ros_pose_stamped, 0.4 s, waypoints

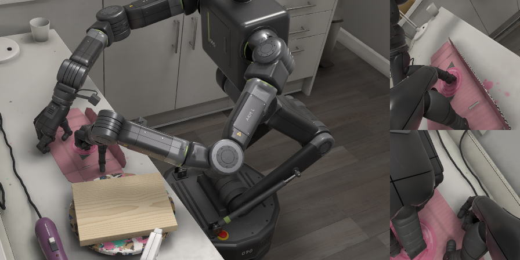R 644 65 759, -6 -4 -100, 87 48 -7, 29, tips 16 17 107, 16 78 108, 6 44 74, -10 40 66, -22 39 59. L 554 151 773, 6 -5 -100, -6 100 -5, 96, tips 15 14 120, 23 -101 126, 8 -103 125, -10 -40 67, -21 -39 60. Base. Camera 847 1210 1775, -39 -67 -63, -90 42 10
right_pose: {position: {x: 0.6436, y: 0.0655, z: 0.7588}, orientation: {x: -0.508, y: -0.861, z: 0.031, w: 0.015}}
right_gripper: {position: 0.0291}
right_thumb: {thumb_x: 0.0162, thumb_y: 0.0167, thumb_z: 0.1067}
right_index: {index_x: 0.0160, index_y: 0.0777, index_z: 0.1079}
right_middle: {middle_x: 0.0063, middle_y: 0.0439, middle_z: 0.0741}
right_ring: {ring_x: -0.0100, ring_y: 0.0405, ring_z: 0.0658}
right_little: {little_x: -0.0215, little_y: 0.0388, little_z: 0.0594}
left_pose: {position: {x: 0.5535, y: 0.1507, z: 0.7730}, orientation: {x: -0.031, y: 0.999, z: -0.025, w: 0.030}}
left_gripper: {position: 0.0960}
left_thumb: {thumb_x: 0.0150, thumb_y: 0.0141, thumb_z: 0.1205}
left_index: {index_x: 0.0235, index_y: -0.1006, index_z: 0.1259}
left_middle: {middle_x: 0.0076, middle_y: -0.1029, middle_z: 0.1254}
left_ring: {ring_x: -0.0099, ring_y: -0.0400, ring_z: 0.0666}
left_little: {little_x: -0.0210, little_y: -0.0388, little_z: 0.0598}
base: {forward: 0.0000, left: 0.0000, turn_left: 0.000}

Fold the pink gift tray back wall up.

right_pose: {position: {x: 0.6342, y: 0.0642, z: 0.7576}, orientation: {x: -0.508, y: -0.861, z: 0.033, w: 0.016}}
right_gripper: {position: 0.0288}
right_thumb: {thumb_x: 0.0163, thumb_y: 0.0167, thumb_z: 0.1066}
right_index: {index_x: 0.0160, index_y: 0.0763, index_z: 0.1068}
right_middle: {middle_x: 0.0063, middle_y: 0.0439, middle_z: 0.0740}
right_ring: {ring_x: -0.0101, ring_y: 0.0406, ring_z: 0.0657}
right_little: {little_x: -0.0213, little_y: 0.0385, little_z: 0.0600}
left_pose: {position: {x: 0.5550, y: 0.1525, z: 0.7587}, orientation: {x: -0.031, y: 0.999, z: -0.005, w: 0.024}}
left_thumb: {thumb_x: 0.0120, thumb_y: 0.0121, thumb_z: 0.1205}
left_index: {index_x: 0.0244, index_y: -0.1053, index_z: 0.1239}
left_middle: {middle_x: 0.0046, middle_y: -0.1029, middle_z: 0.1264}
left_ring: {ring_x: -0.0098, ring_y: -0.0402, ring_z: 0.0669}
left_little: {little_x: -0.0207, little_y: -0.0388, little_z: 0.0598}
base: {forward: 0.0001, left: 0.0000, turn_left: 0.000}
